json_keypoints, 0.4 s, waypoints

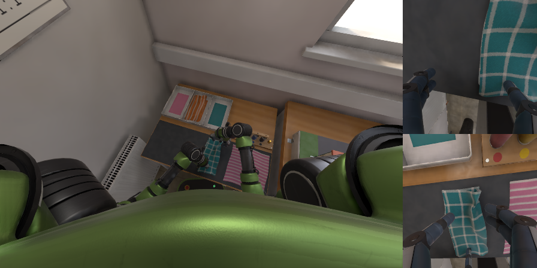R 385 -132 84, 2 5 -100, -39 -92 -6, 53, tips 0 -35 146, 12 34 147, -12 34 147. L 265 16 36, 7 19 -98, -39 -90 -21, 119, tips 0 69 145, 12 -67 147, -12 -68 146. Base. Head -3 66. Camera 91 -3 877, 41 -2 -91, -5 -100 0
{"right": {"points": [382.8, -138.8, 203.3, 399.6, -99.0, 85.6, 371.4, -165.7, 81.4], "thumb": [0.0, -35.5, 145.6], "index": [11.5, 34.0, 146.5], "middle": [-11.5, 34.2, 146.5]}, "left": {"points": [256.3, -7.0, 153.4, 238.4, -46.6, 21.7, 292.0, 78.5, 50.3], "thumb": [0.0, 68.6, 145.4], "index": [11.5, -67.5, 147.1], "middle": [-11.5, -67.5, 146.4]}, "base": [0.0, 0.0, 0.000], "head": [-0.054, 1.152]}

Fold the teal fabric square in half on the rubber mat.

{"right": {"points": [382.8, -138.8, 203.3, 399.7, -98.8, 85.6, 371.3, -166.0, 81.4], "thumb": [0.0, -35.8, 145.6], "index": [11.5, 34.4, 146.6], "middle": [-11.5, 34.6, 146.6]}, "left": {"points": [256.1, -7.9, 150.9, 238.3, -47.5, 19.2, 291.9, 77.7, 47.8], "thumb": [0.0, 68.2, 146.1], "index": [11.5, -67.7, 147.0], "middle": [-11.5, -67.9, 147.0]}, "base": [0.1, 0.1, 0.000], "head": [-0.055, 1.150]}
